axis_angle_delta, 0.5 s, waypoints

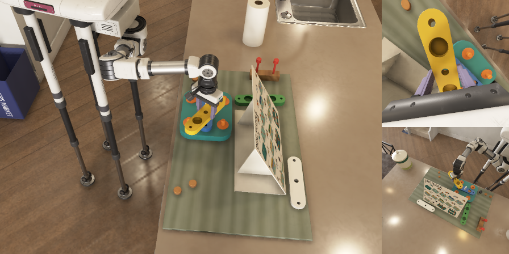R 675 -285 181, 0 -1 -100, -95 32 0, 54. Base. Camera 929 -1231 1226, -21 62 -76, 95 33 1

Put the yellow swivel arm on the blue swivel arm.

position: -3.0 12.6 -0.8; rotation: 0.00 0.00 1.00 32.4; gripper: 4.4
